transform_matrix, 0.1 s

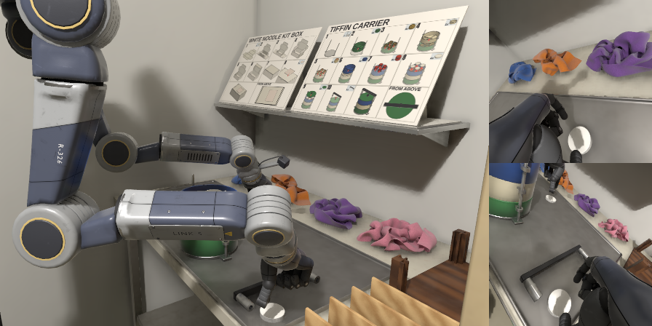R 366 -277 847, -6 13 -99, 91 42 0, 32, tips 15 14 108, 16 79 109, 6 43 74, -10 40 66, -21 39 59. L 604 59 847, 9 -11 -99, -77 -64 0, 33, tips 15 -14 109, 15 -81 110, 7 -44 74, -10 -40 66, -21 -39 59. Base. Camera -9 -741 1240, 54 81 -23, 83 -55 0
right matrix: -0.419 0.906 -0.060 0.366 0.897 0.424 0.127 -0.277 0.141 0.000 -0.990 0.847; gripper: 0.032; thumb: 0.015 0.014 0.108; index: 0.016 0.079 0.109; middle: 0.006 0.043 0.074; ring: -0.010 0.040 0.066; little: -0.021 0.039 0.059
left matrix: 0.636 -0.767 0.086 0.604 -0.759 -0.642 -0.110 0.059 0.139 0.005 -0.990 0.847; gripper: 0.033; thumb: 0.015 -0.014 0.109; index: 0.015 -0.081 0.110; middle: 0.007 -0.044 0.074; ring: -0.010 -0.040 0.066; little: -0.021 -0.039 0.059
base: 0.000 0.000 0.000

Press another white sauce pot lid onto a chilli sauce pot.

right matrix: -0.419 0.906 -0.060 0.366 0.897 0.423 0.127 -0.276 0.141 0.000 -0.990 0.847; gripper: 0.033; thumb: 0.015 0.014 0.109; index: 0.016 0.078 0.108; middle: 0.006 0.044 0.074
left matrix: 0.636 -0.767 0.086 0.604 -0.759 -0.642 -0.110 0.060 0.139 0.005 -0.990 0.847; middle: 0.007 -0.044 0.073
